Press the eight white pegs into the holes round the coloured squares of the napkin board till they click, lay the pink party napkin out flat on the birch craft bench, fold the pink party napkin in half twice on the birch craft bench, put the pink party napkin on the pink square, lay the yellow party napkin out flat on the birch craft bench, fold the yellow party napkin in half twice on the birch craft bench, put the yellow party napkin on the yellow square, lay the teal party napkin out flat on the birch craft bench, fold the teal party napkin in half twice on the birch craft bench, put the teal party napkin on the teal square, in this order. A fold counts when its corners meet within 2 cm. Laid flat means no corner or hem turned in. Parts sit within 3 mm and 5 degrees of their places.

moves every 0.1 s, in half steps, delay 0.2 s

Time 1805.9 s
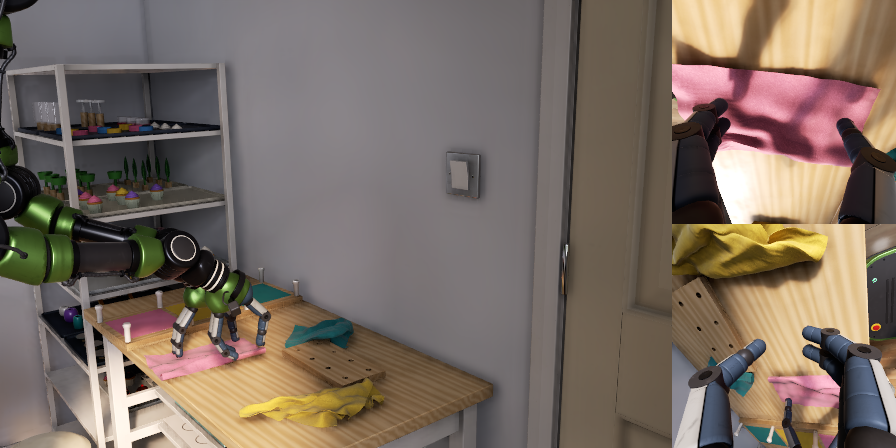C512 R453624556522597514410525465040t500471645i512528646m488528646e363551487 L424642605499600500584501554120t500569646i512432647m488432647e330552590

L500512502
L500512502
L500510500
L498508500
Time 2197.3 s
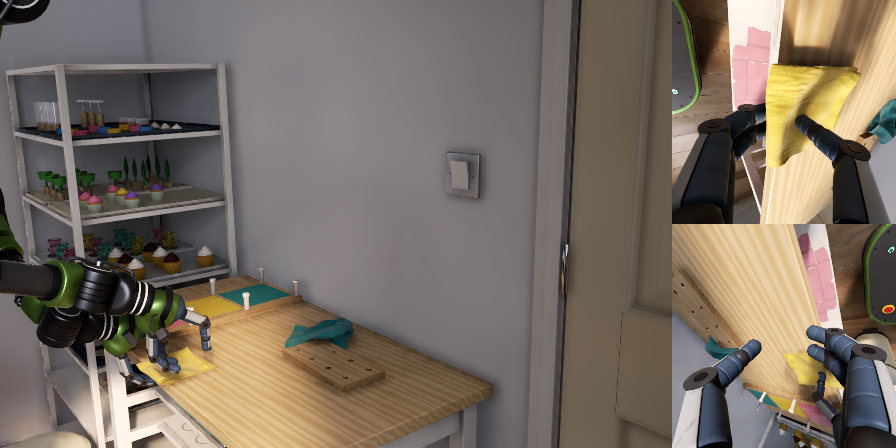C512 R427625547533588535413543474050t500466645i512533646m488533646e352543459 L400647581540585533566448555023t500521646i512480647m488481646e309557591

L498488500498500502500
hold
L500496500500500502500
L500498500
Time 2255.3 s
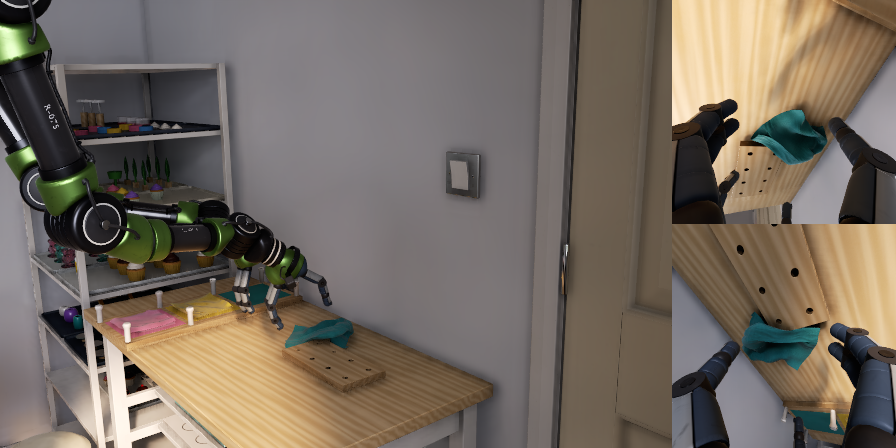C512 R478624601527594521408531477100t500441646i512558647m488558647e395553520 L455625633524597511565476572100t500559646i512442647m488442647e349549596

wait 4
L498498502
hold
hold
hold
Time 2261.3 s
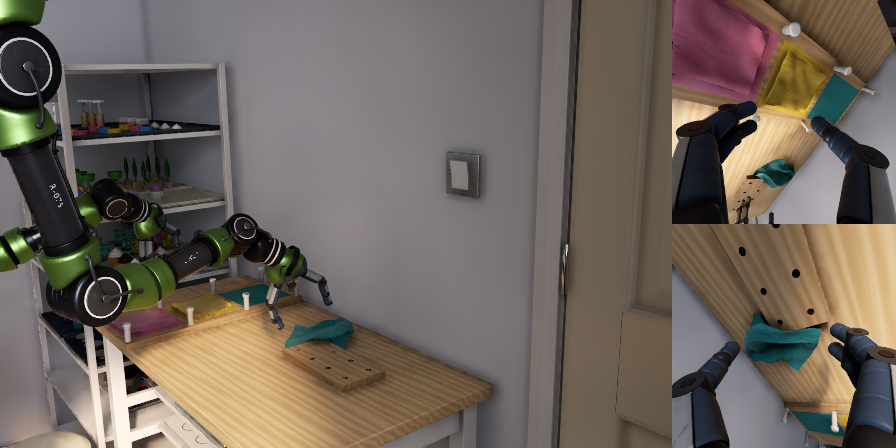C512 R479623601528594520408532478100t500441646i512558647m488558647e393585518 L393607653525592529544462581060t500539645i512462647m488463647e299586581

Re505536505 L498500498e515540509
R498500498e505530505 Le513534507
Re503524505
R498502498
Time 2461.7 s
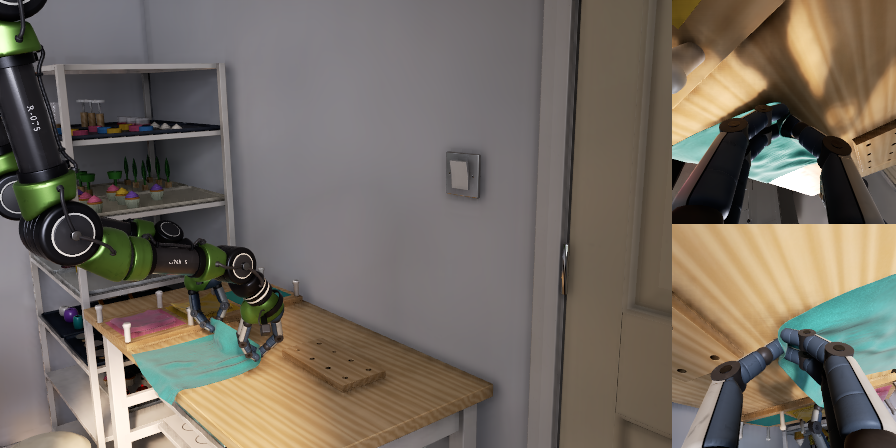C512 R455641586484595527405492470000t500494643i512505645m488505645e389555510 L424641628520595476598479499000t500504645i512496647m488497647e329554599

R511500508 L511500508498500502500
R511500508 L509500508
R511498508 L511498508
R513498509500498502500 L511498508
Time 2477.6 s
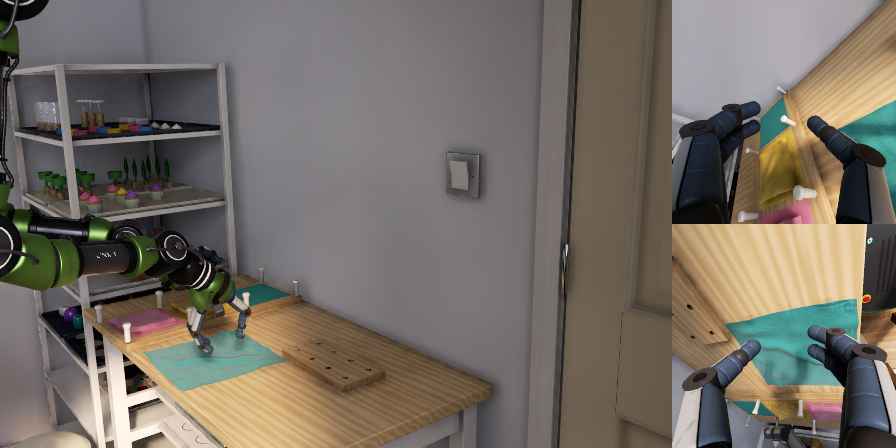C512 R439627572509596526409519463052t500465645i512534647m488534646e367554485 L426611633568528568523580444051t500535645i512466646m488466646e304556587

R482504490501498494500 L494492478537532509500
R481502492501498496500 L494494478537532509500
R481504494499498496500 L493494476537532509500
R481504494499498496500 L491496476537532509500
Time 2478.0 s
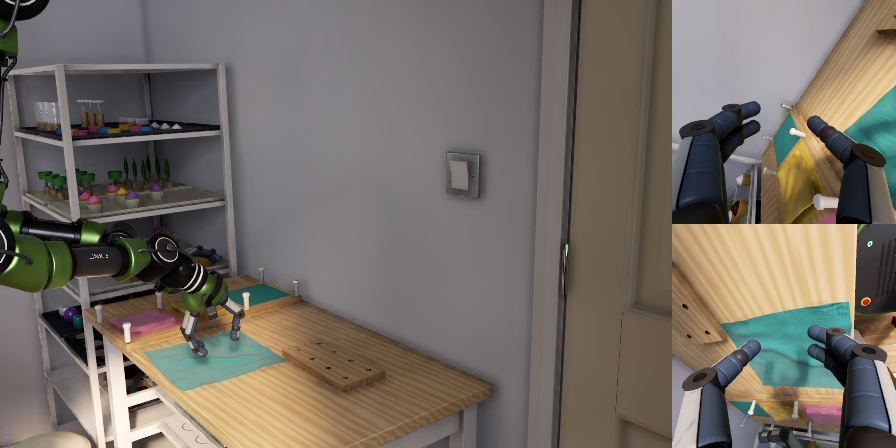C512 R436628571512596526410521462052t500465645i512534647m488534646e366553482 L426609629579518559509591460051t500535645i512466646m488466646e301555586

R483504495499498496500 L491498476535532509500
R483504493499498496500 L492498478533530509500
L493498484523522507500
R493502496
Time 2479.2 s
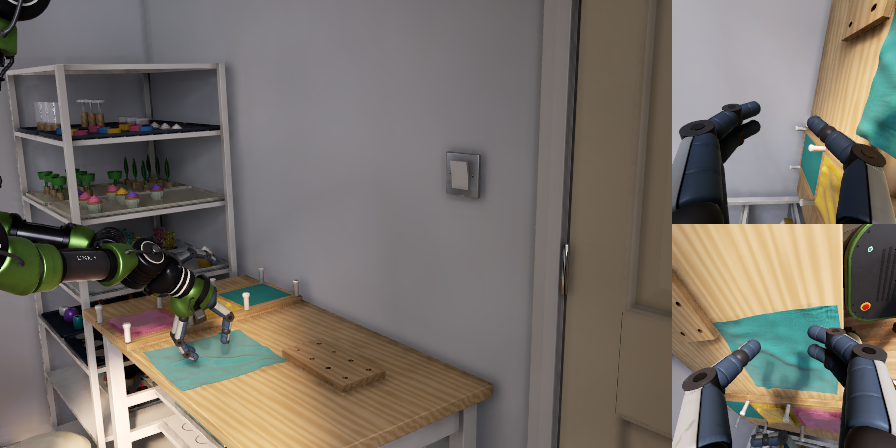C512 R432629569515596526412524460052t500465645i512534647m488534646e366552478 L425608623592510538493599492051t500535645i512466646m488466646e296554585

R483504495499498496500 L489500473536532511500
R485504495499498496500 L487504475536532511500
R485504495 L487506475536532511500
R484504497501498496500 L486506477536532511500
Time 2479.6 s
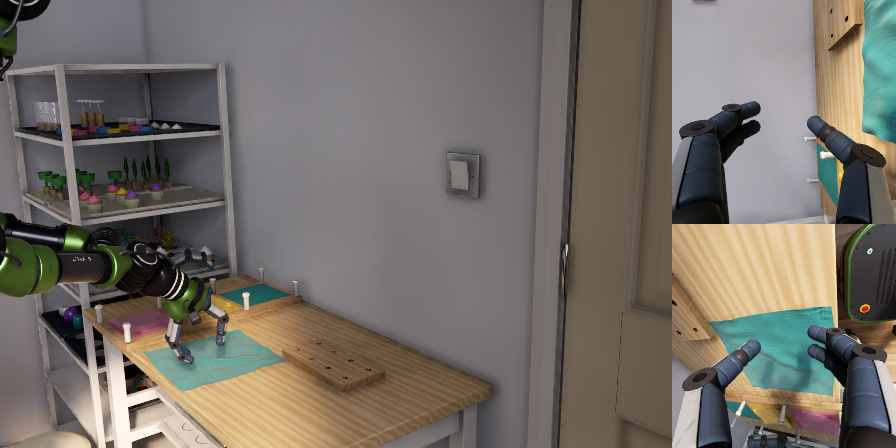C512 R429630568516595525413526459052t500465645i512534647m488534646e366552476 L423608618597510523487598512051t500535645i512466646m488466646e294554584

R484504497 L486508477536530513500
R484504497 L484510476536530513500
R486504497498498498500 L482510478536530513500
R487504495 L482510478536532513500
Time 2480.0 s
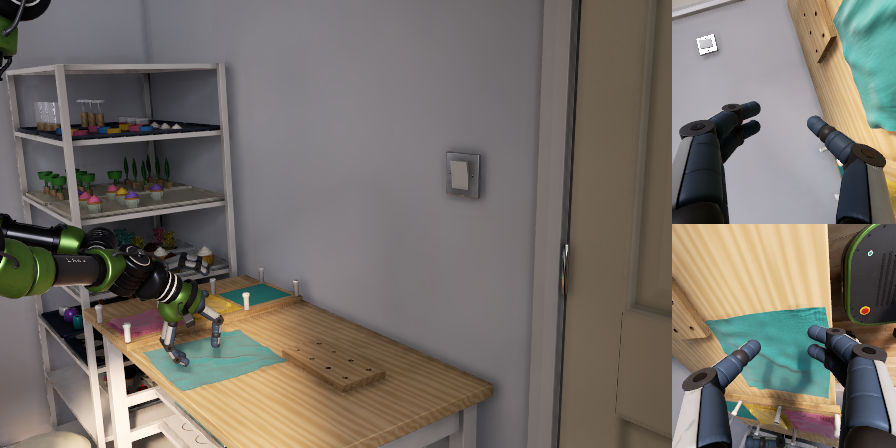C512 R427631568518595525414528458052t500465645i512534647m488534646e366551474 L421610614599514508485592535051t500535645i512466646m488466646e292553583

R487504495499498496500 L482510478536532513500
R487504495 L484512478536530513500
R487504495 L482514478536530515500
R488504498500500498500 L482516480536530515500
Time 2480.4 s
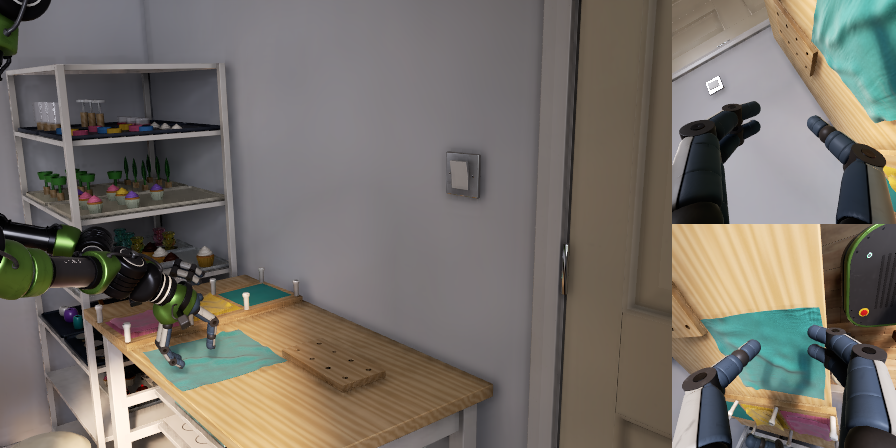C512 R425632567519595525414529457052t500465645i512534647m488534646e367551473 L418612610597522493486581557051t500535645i512466646m488466646e290553582

R488506498 L479516482536530515500
R488506498498500498500 L479516484536530515500
R489504496498498498500 L476516485536530515500
R489504496 L476518487536530515500
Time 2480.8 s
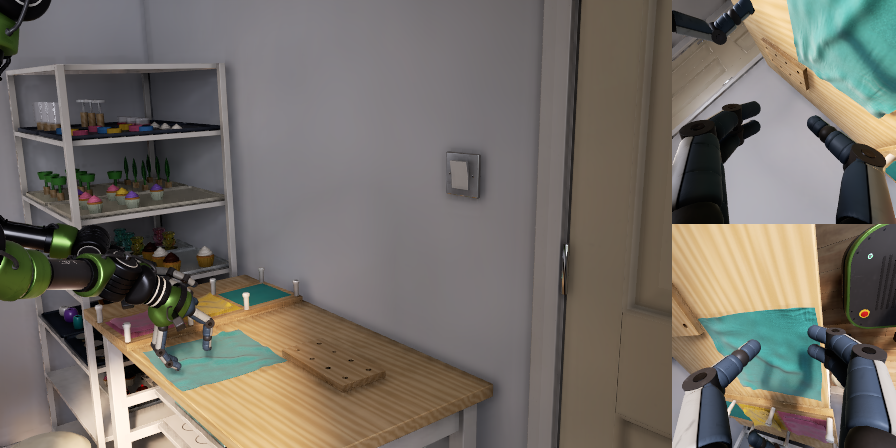C512 R423632567520595525415530457052t500465645i512534647m488534646e368551471 L415615606593533482491566574051t500535645i512466646m488466646e288552582

R488504498500498498500 L476518487536528515500
R488504500 L478518487536528515500
R490502498500500498500 L478518487538528516500
R490502498498500498500 L476518489538528516500
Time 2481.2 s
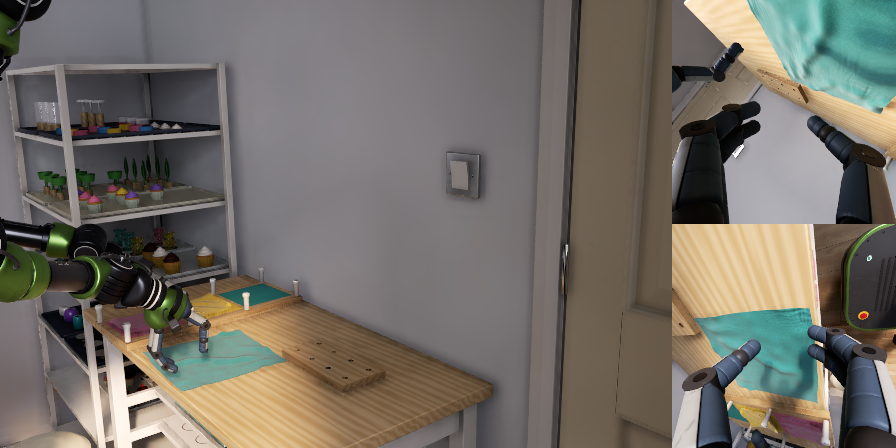C512 R421633566521595525416531456052t500465645i512534647m488534646e369550470 L411618604585545475500549587051t500535645i512466646m488466646e286552582

R492502498 L475518491538528516500
R492502498500498498500 L474518495537528518500
R494502499500498498500 L474518495537528518500
R492502498 L474518495537528518500
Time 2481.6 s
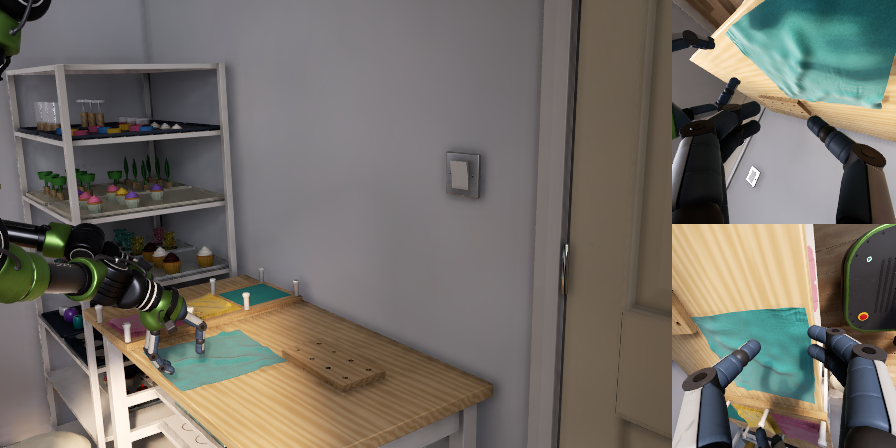C512 R419634566523594524416531455052t500465645i512534647m488534646e370550470 L407621602576559473511529595051t500535645i512466646m488466646e285552582

R492502498 L476518495537526518500
R495502497500500498500 L476518497537526518500
R495502497 L476518499537526518500
R494502499 L475518501537526518500
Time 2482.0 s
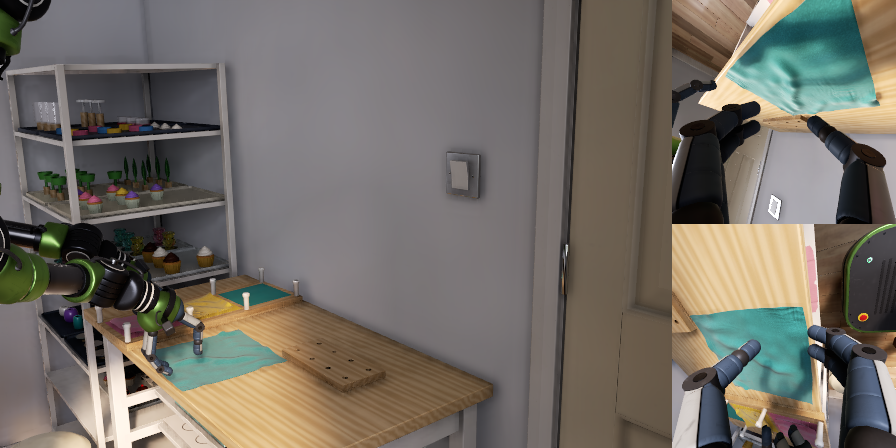C512 R418634566523594525417532455052t500465645i512534647m488534646e371550469 L403625601565572476524510596051t500535645i512466646m488466646e284551583

R494502499 L475516501537526518500
R494502499 L475518501537526518500
L475518503539526518500
R496500499498498498500 L474518507539524518500
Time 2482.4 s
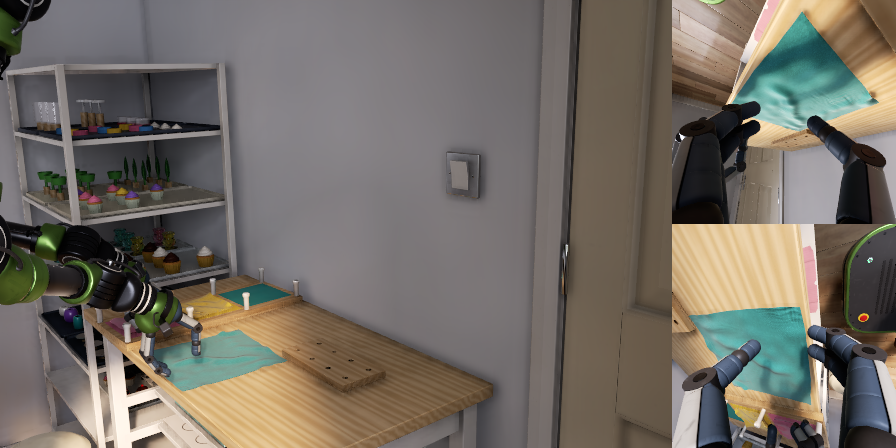C512 R418635566524594525417533455052t500465645i512534647m488534646e372550469 L399628601554583484539493592051t500535645i512466646m488466646e283551585

L476518507539524518500
R496500499 L476518506539524518500
L478520506539524518500
L478518506537522518500
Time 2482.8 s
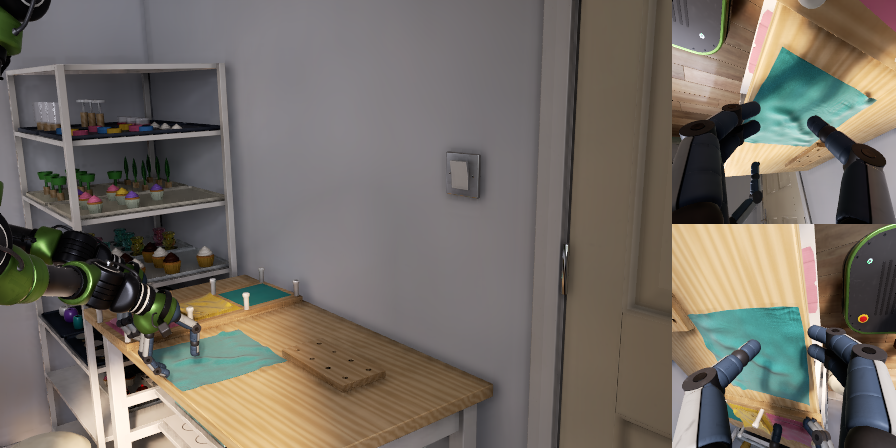C512 R417635565524594525418533454052t500465645i512534647m488534646e372550468 L394632603543590496553478582051t500535645i512466646m488466646e282551588

L480516506532520514500
L485512505526516513500
L489508504
hold
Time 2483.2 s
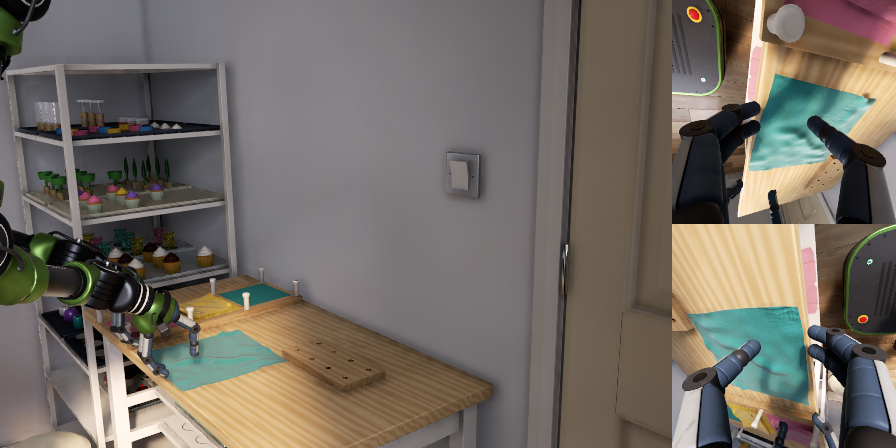C512 R417635565525594524418533454052t500465645i512534647m488534646e373550468 L391635604534593511566468568051t500535645i512466646m488466646e283551591

L498502500
hold
hold
hold
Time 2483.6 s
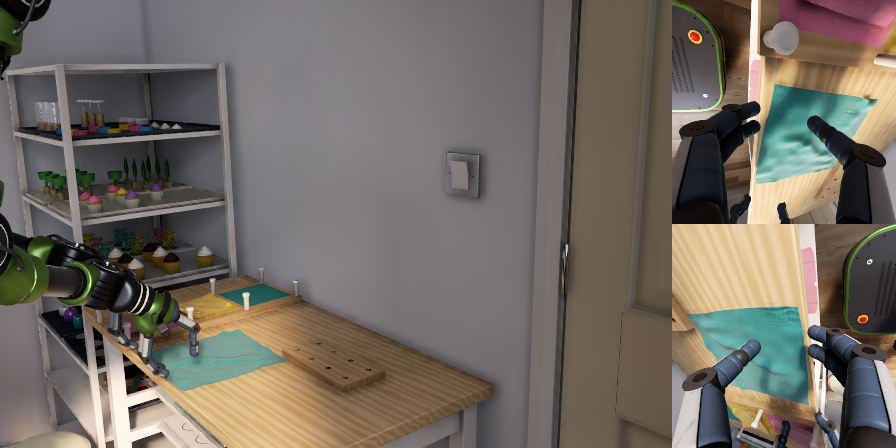C512 R417635565525594524418533454052t500465645i512534647m488534646e373550468 L389636605531594516570466563051t500535645i512466646m488466646e283551592

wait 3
L500500500
hold
hold
R498502498t500495500i500505499m500505500 L500502500t500505500i500495500m500495500
R498506498 L500506500
R498510498i500504500 L500510500
R498512498 L500512500
R498514498 L500512500
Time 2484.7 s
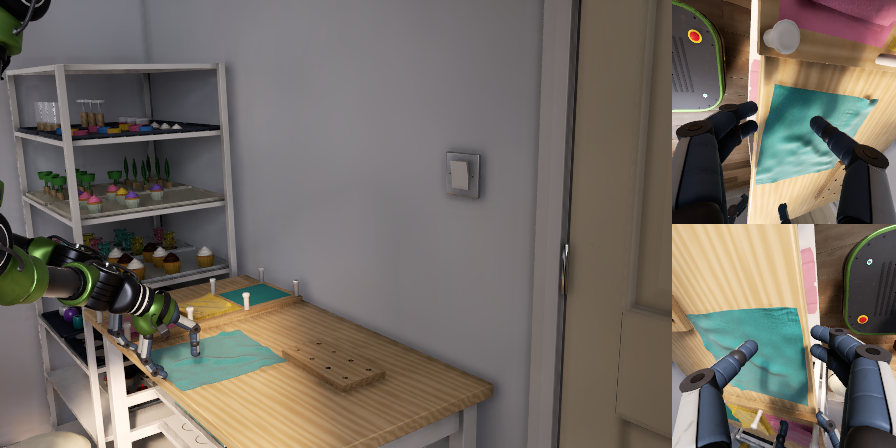C512 R417636565524594524418533454059t500461645i512538646m488538646e373550468 L389637605531594516570466563059t500539645i512463646m488463646e283551591

R498514498 L500512502
R498514500 L500512502
R498514500 L500514502502500500500
R498514500 L500514502
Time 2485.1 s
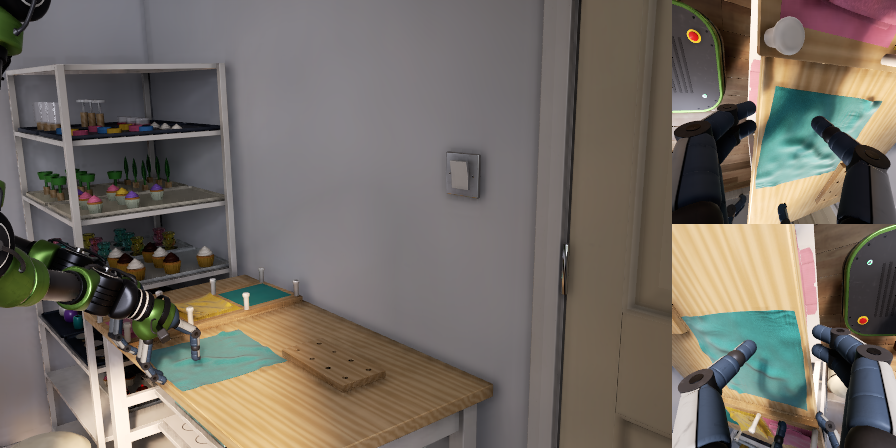C512 R416638565525594524418533454061t500460645i512539647m488539646e373550469 L390639605531594516570466563061t500540645i512462646m488462646e284552591

R500516498 L500514502
R500514498 L500514500
R498514498 L500514500
R498514498 L500512500
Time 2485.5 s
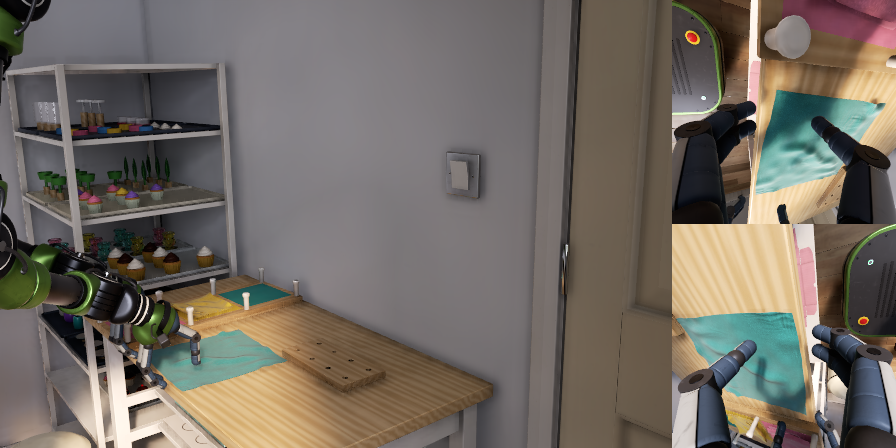C512 R416640565525594524418533454061t500460645i512539647m488539646e373551470 L390641605531594517570466563061t500540645i512462646m488462646e286552591

R498514500 L500512500
R498514500 L498512502
R498514500 L500512502
R498514500 L498514502
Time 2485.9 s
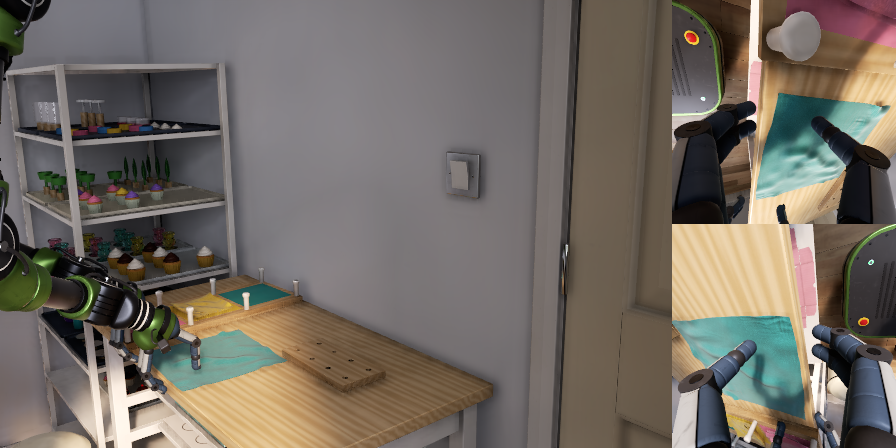C512 R416643565525594524418533454061t500460645i512539647m488539646e373551471 L390644605530594517570466563061t500540645i512462646m488462646e287552591

R500514500 L498514500
R500514500 L498514500
R500514500 L500512500
R498514498 L500514502
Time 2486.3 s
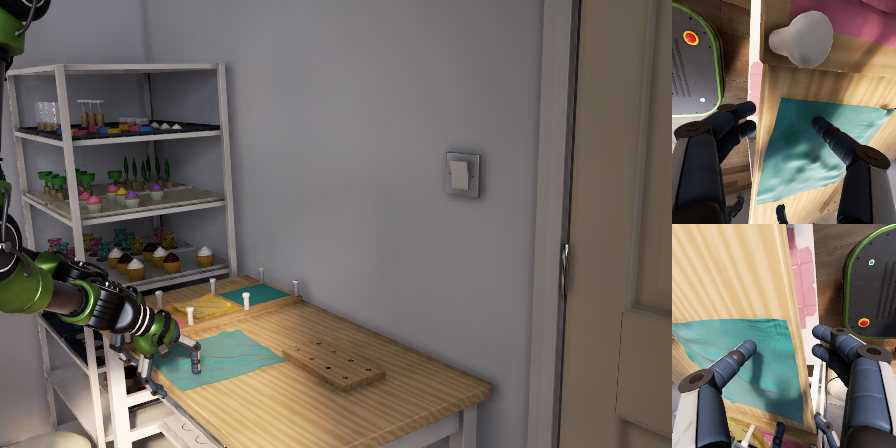C512 R416645565524594524418533454061t500460645i512539647m488539646e374551472 L390646606531594517570466563061t500540645i512462646m488462646e288553591

R498516498 L500514502
R498514500 L500514500
R500514500 L500514500
R500510500
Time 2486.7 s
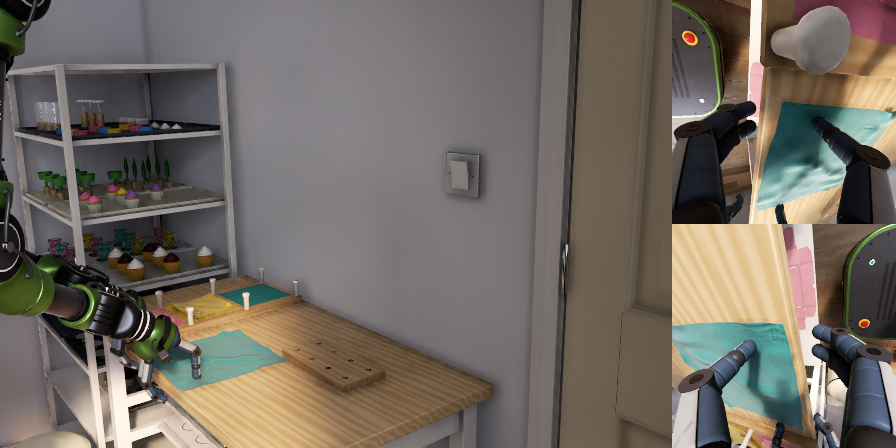C512 R416648565524594524418533454061t500460645i512539647m488539646e374552474 L390648606531594517570466563061t500540645i512462646m488462646e289553590

L498506500
L498502500
hold
hold
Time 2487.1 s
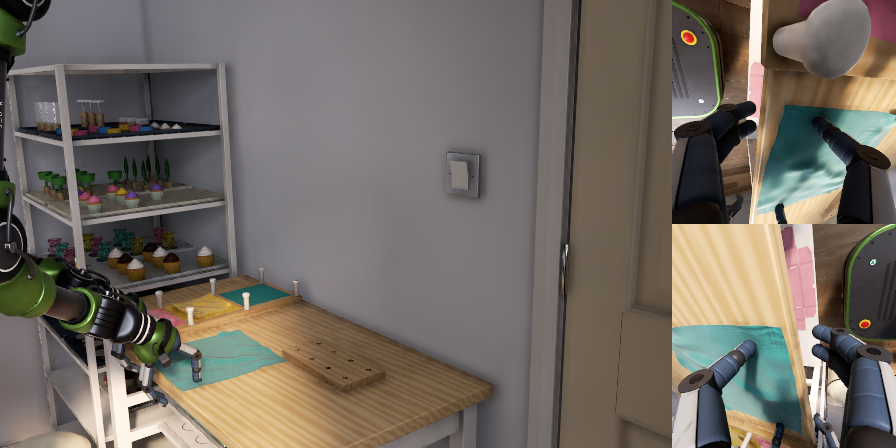C512 R416650565525594524418533454061t500460645i512539647m488539646e374552475 L390650606531594517570466563061t500540645i512462646m488462646e290553590

hold
R500502500 Lt500500501
L498502500
R498504500
hold
L500504500
hold
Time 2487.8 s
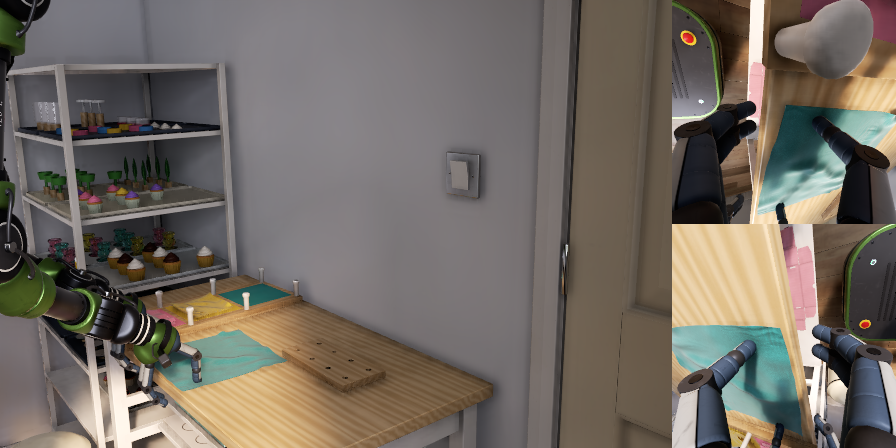C512 R416650565525594525418534454062t500460645i512539647m488539646e374552475 L389650606531594517570465563062t500541646i512462646m488462646e290553590

Lt500499500
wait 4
L500502500t500499500
Rt500501501
Rt500502501
Lt500498500
R500504500
hold
Rt500502500
hold
hold
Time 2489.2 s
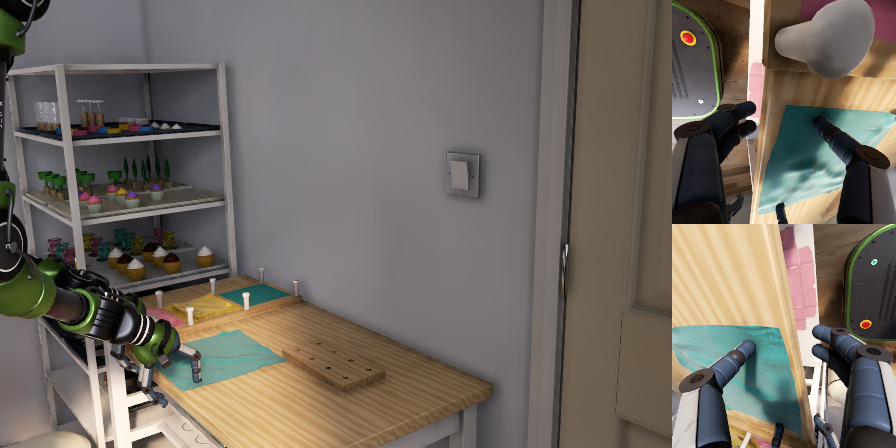C512 R416650565525594525418534454062t500460646i512539647m488539646e374552475 L390650606531594517570465563062t500541646i512462646m488462646e290553591

L498502500
R500502500t500502499 Lt500498499
L495502497
L493502496
R498502500 L491502496t500498500
L493502496
R498502498 L493502496
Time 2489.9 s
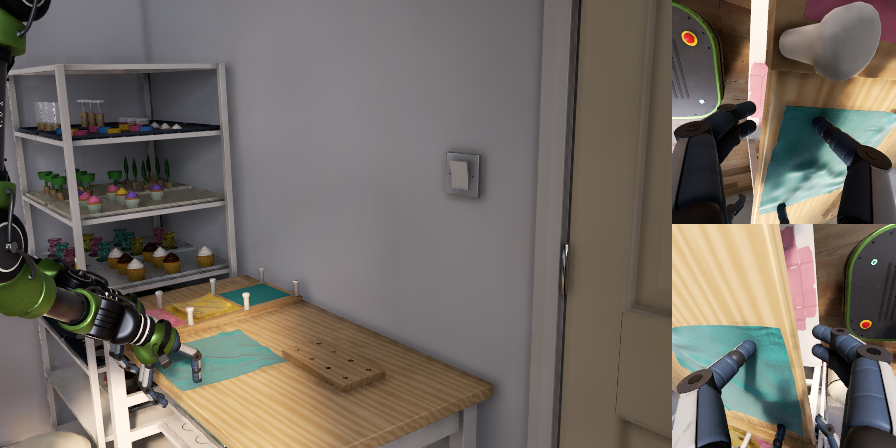C512 R416650565525594525418534454062t500460645i512539647m488539646e374552475 L389650605531594517570466563061t500540645i512462646m488462646e290553591

R498502498 L493502495t500498501
Rt500501501 L491502494498500502500
R498502498 L491502494
R498502498498500502500
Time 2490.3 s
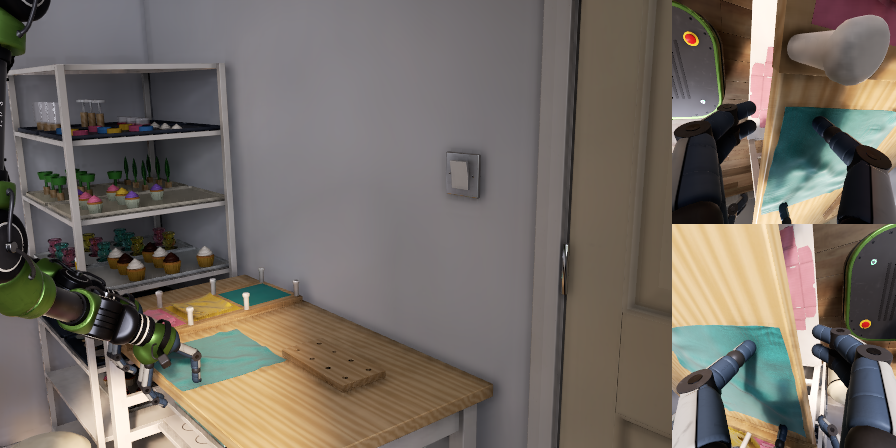C512 R416650565525594525418534454062t500460645i512539647m488539646e374552475 L388650605531594517570465563062t500541645i512462646m488462646e289553591

R498504498 L493504496t500496500
Rt500502500
R500504498500500502500
Lt500495500
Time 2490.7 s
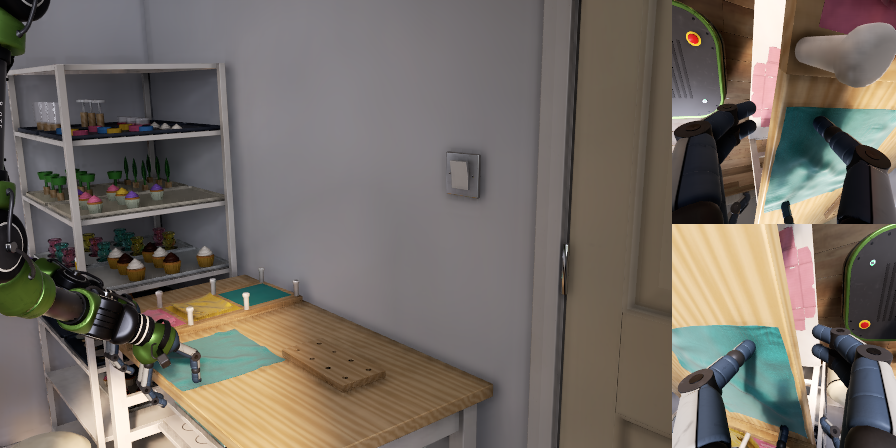C512 R416650565525594524418534454063t500459646i512539647m488539646e374552475 L387650604531594517570466563063t500542646i512462646m488462646e288553592

Rt500503500
hold
Lt500494500
Rt500507500i500494500m500494500 L498502500t500498500i500506501m500506501
R498502498500500500500t500512500i500488500m500488500 L498502500500500500500t500500499i500512501m500512501
R499500496500500498500t500501500i500488500m500488500 L498500500502500498500t500501500i500512500
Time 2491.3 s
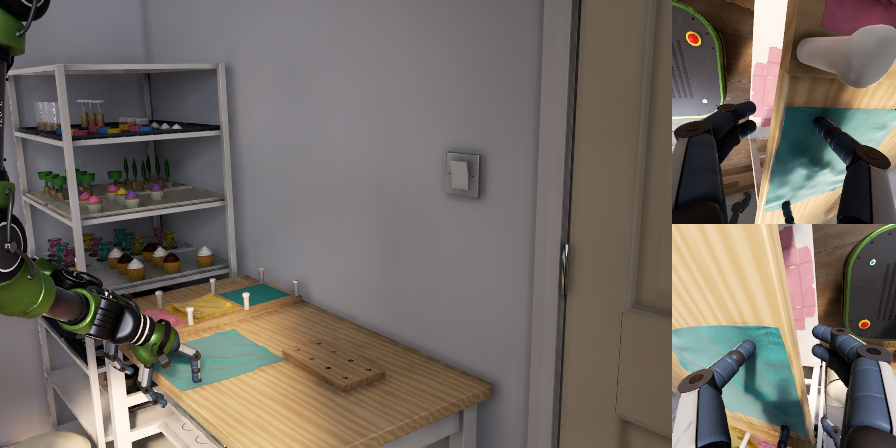C512 R416650565524594525418534454062t500459646i512539647m488538646e374552475 L386650604531594517570466563062t500541646i512462646m488462646e288553592

R499500494503500496500t500502500i500499500m500499500 L500500500503500496500t500497500i500501500m500501500
R499500494503502495500t500514497i500492498m500493498 L500498500503500495500t500484498i500506498m500506498
R501498496505502495500t500528493i500484495m500484496 L500496500503500495500t500495500i500504500m500504500
R500498498503500495500t500501500i500499500m500500501 L500496500503500495500t500490500m500505500
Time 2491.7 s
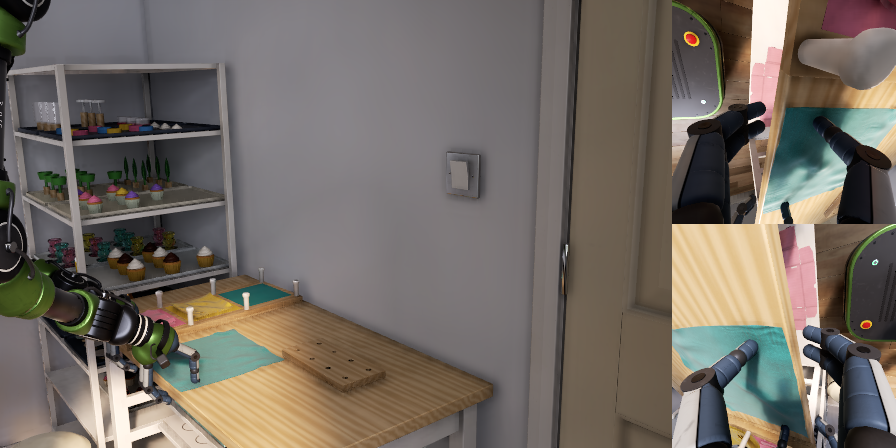C512 R416650564526593526418535454050t500462646i512530647m488529646e374552474 L386650604532593518569464563053t500541645i512471647m488471647e288553592

Rt500501501i500501501m500500501 Lt500493499i500505499m500505499
Rt500500501i500501501m500501501 Lt500500501i500501500m500501500
Rt500511498i500492499m500492498 Lt500496500
Rt500519494i500485496m500485496 Lt500499500i500501500m500501500
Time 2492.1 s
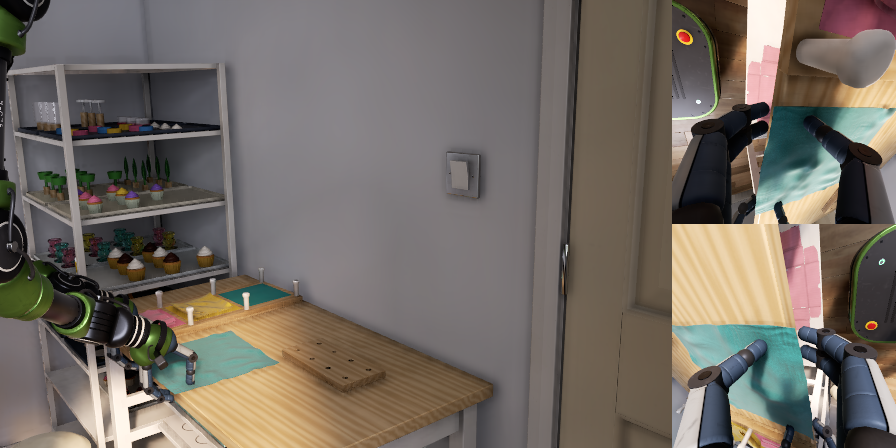C512 R416649564529592527419539455035t500472645i512524646m488524646e375552473 L386649604535592519568461562036t500529645i512477646m488476646e287552593

Rt500500501i500503501m500503501 Lt500484496i500511497m500511497
Rt500495503 Lt500496500i500499500m500499500
Rt500491504i500510502m500508502 Lt500491498i500506499m500506499
Rt500493503i500505501m500504501 Lt500503502i500494502m500494502
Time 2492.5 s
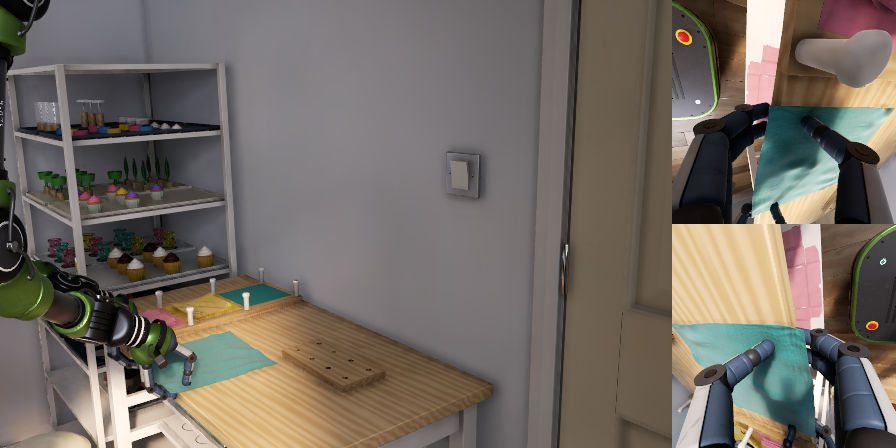C512 R416649564529592527420539455021t500480643i512518645m488519645e375552473 L387649604535592519568461562026t500524644i512481645m488481645e287552593

Rt500495501i500502500 Lt500503502
Rt500497501 Lt500504502m500495501
hold
Rt500500501 Lt500502501
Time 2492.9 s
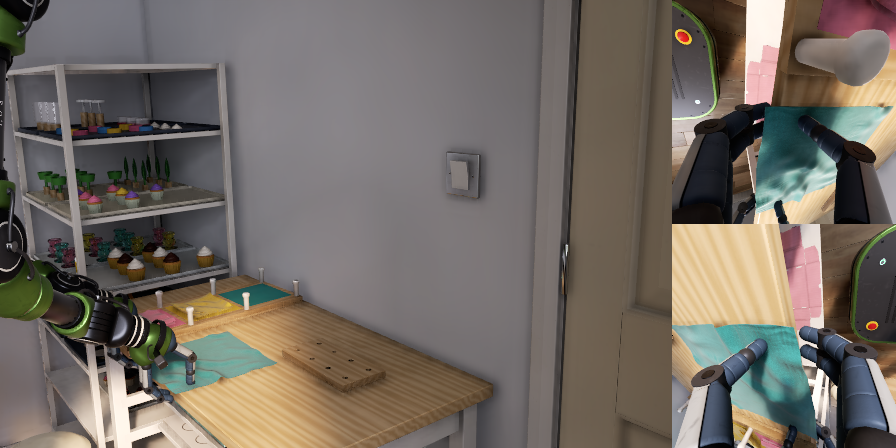C512 R416649564529592527420539455036t500472646i512525646m488525647e375552473 L386649604535592520568461562030t500525645i512477646m488477647e287552593

Rt500501500 Li500499500
Rt500502500
Rt500504499i500499500m500498500 Lt500498500i500502500m500502500
R500502500t500508499i500496500m500495500 L500504500t500494500i500505500m500505500
R498502498502500498500m500495500 L498504500500498500500
R498504498503500496500t500504499i500496500m500495500 L498504500502498498500t500497499i500501500m500501500
R496504497505502495500t500500499i500496500m500495500 L496504499503500496500t500485495i500509497m500509497
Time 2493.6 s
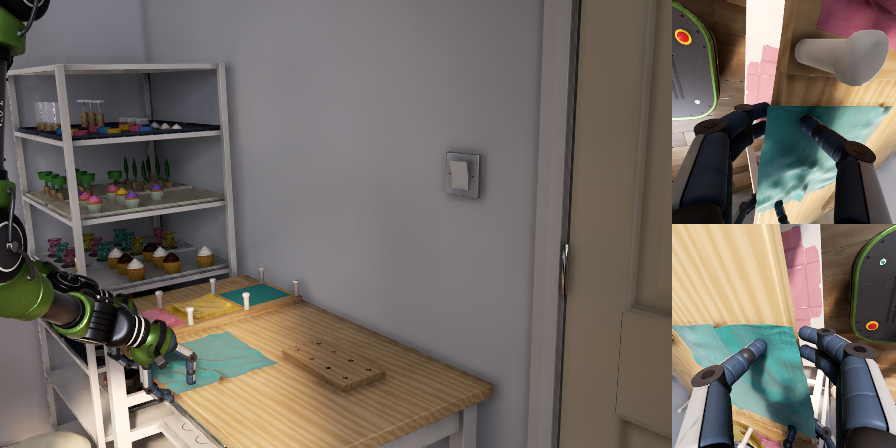C512 R416649564529592527420539455033t500473646i512523646m488522647e375552473 L387649604535592520568461562030t500526646i512478647m488478647e287552593

R496504497505502495500i500496500 L496504497503500496500t500473488i500518493m500518493
R496502497505502493500t500503499i500499500m500498499 L495502497503500496500t500468484i500524490m500523490
R496500497505500493500t500508498i500498499m500497498 L494504499503500496500t500478490i500516493m500518493
R496500497505500493500i500498499m500497498 L500504500503500496500t500492498i500511496m500512496
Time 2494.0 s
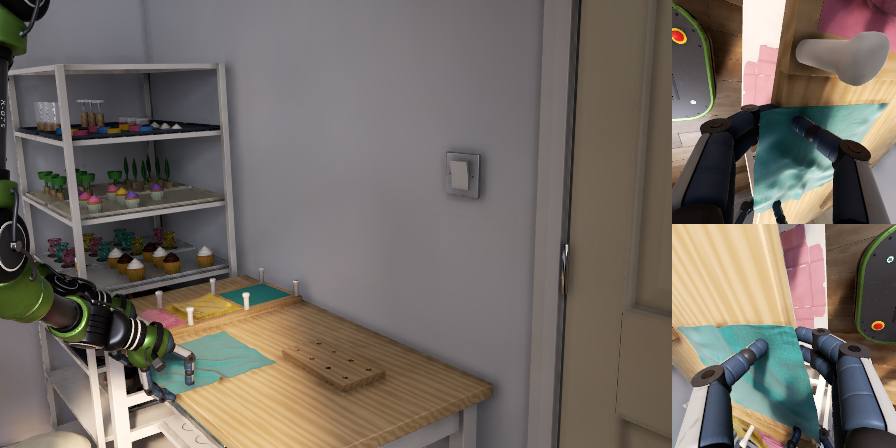C512 R416649563532590530421543457028t500474645i512519646m488518647e376552473 L386649604537590522567458561009t500512641i512487644m488485645e287552593

R498502500505500493500t500507498i500497499m500497499 L502502502503498496500t500503505i500505499m500506499
R498504500505500493500t500505499i500497499m500497499 L502504502503498495500t500507506i500502500m500503500
R498504500505500493500t500505499i500497499m500496499 L502504500t500510507i500500501m500501501
R498504500505500493500 L500504500503500495500t500512507i500499501m500500501
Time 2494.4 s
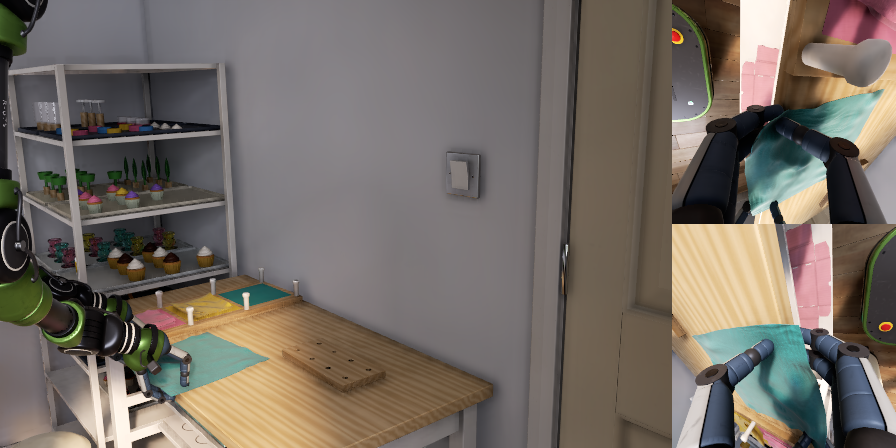C512 R415649563536587533423548459018t500481644i512517645m488515645e378552473 L385648603539589523566455561000t500500636i512491644m488489644e287552595

R498504498505500493500t500501500i500500501m500499500 L500504500503500495500m500500501
R496504497505500493500 L500502500503500495500t500507504i500498501m500499501
R496504497505502493500t500501500 L500502500503498496500i500498501
Rt500502500i500499500 Lt500503501m500499500
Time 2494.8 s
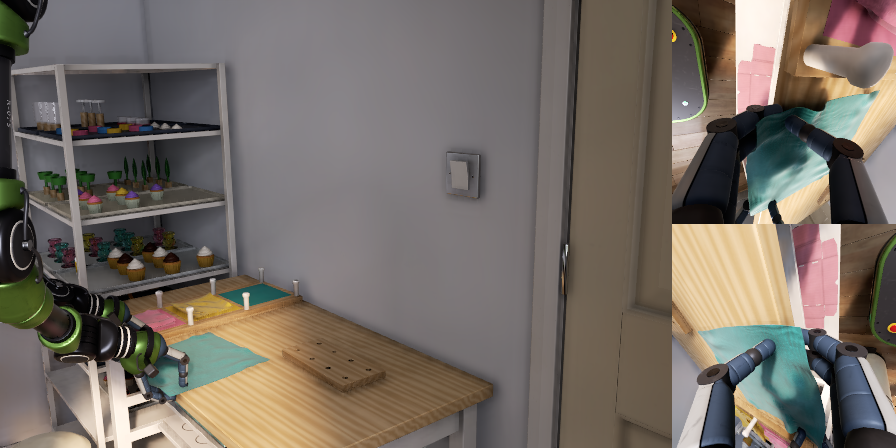C512 R415649563540584536425553460015t500482644i512515645m488513645e379552474 L385648603542587525564452560004t500511643i512490645m488488645e287552595

R498502500503500496500t500503500m500499501 L500502500502500498500t500502501m500499500
Rt500504499i500498499m500498500 Li500499501
Rt500503499 Lt500501501
Ri500499500m500498500 Lt500501501m500499501
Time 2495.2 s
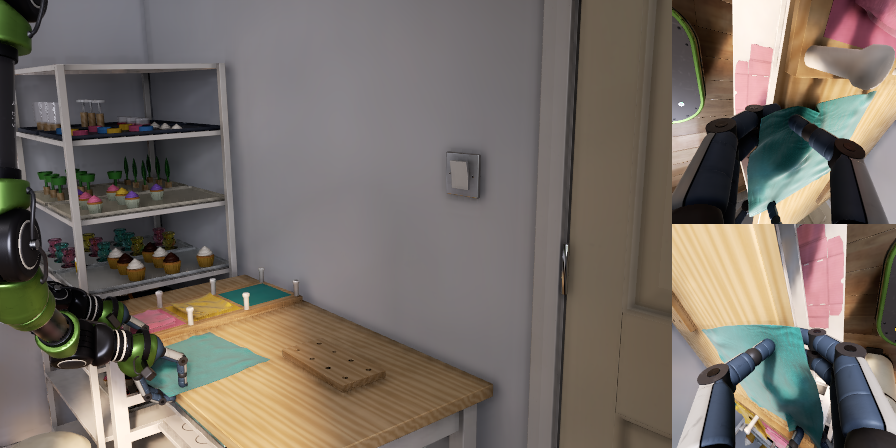C512 R415649563543582538426556462015t500482644i512515646m488513645e381552475 L385648603543586527563450559009t500514644i512488646m488487646e287552596

Li500499500
Rt500502500
hold
Rt500503500
hold
R502500498t500501500i500501500m500501500 L500498500t500502500i500498500m500499500
R500496498498500502500t500499501i500504501m500505501 L500496498t500504500i500496500m500496500
R500490498497500504500t500497501i500505501m500506501 L498492498t500505500i500495500m500495500
R498486498497500504500m500506501 L498490498
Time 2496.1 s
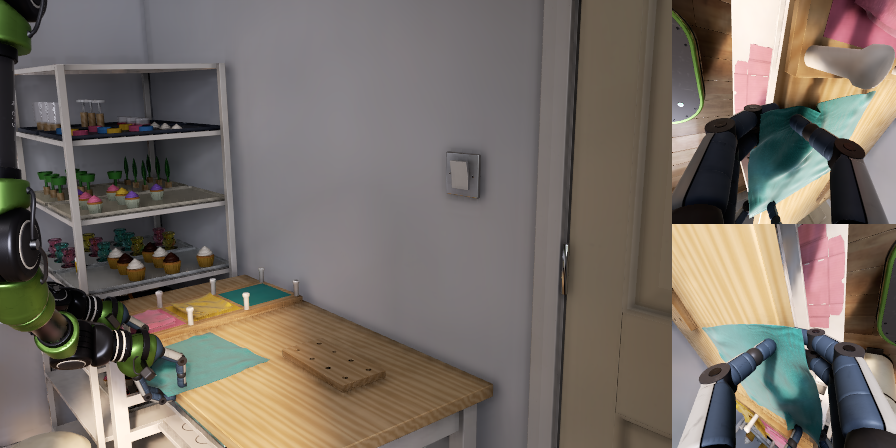C512 R414649563543582538427556462013t500483644i512514646m488513646e381552474 L385648603543586527563450559012t500515645i512486646m488486647e287552596

R498484498497500504500m500503500 L496488497
R499484496497500504500 L496488497498500500500
R500484498497500504500 L496488497
R500486498 L496488497
